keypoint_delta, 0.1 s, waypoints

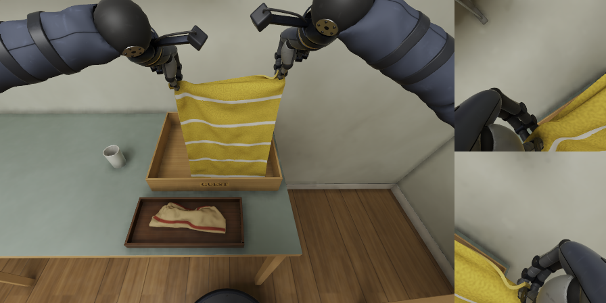R 136 234 461, 0 98 21, -1 -21 98, 0, tips 19 44 123, 25 55 125, 7 51 123, -10 43 56, -22 42 51. L -134 262 460, 0 98 21, 1 21 -98, 1, tips 19 -41 123, 23 -59 126, 5 -56 124, -10 -43 56, -22 -42 51. Base. Head 0 49. Camera 677, 0 75 66, 100 0 0

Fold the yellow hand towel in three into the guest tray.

R500500502500501498500501498t500520490i496488495m499494496r500500500l500500500 L500500501499499504500500495t499481491i498514495m500510495r500500501l500500500 B500500500 E502499
